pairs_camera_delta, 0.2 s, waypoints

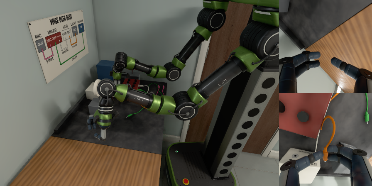R -166 -17 1122, -16 91 37, 30 41 -86, 6, tips 0 -13 128, 12 10 130, -12 11 131. L -211 181 757, -51 67 54, 51 74 -43, 24, tips 0 21 129, 12 -20 131, -12 -20 131. Base. Camera 688, 2 -84 -54

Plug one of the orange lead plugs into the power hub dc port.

R: position x=-18 y=-12 z=+64 rotation rx=-5.7 ry=+17.3 rz=+9.0 grip=-6 thumb thumb_x=+0 thumb_y=+5 thumb_z=-2 index index_x=+0 index_y=-3 index_z=-2 middle middle_x=+0 middle_y=-5 middle_z=-3 | L: position x=+0 y=+0 z=+0 grip=-1 thumb thumb_x=+0 thumb_y=+0 thumb_z=+0 index index_x=+0 index_y=+0 index_z=+0 middle middle_x=+0 middle_y=-1 middle_z=+0 | base forward=+0 left=+0 turn_left=+0.0
